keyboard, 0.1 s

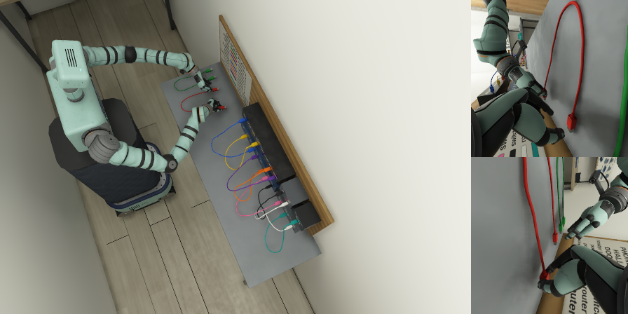R -47 1698 916, 70 71 10, -14 0 99, 3, tips 12 29 104, 13 51 105, 5 38 52. L -102 1678 1035, 69 71 17, -23 0 97, 17, tips 13 -19 104, 13 -60 105, 6 -37 62. Base. Camera 2576, 2 94 35, 100 -2 0

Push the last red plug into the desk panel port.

R> x3 L> d2 f7 w1
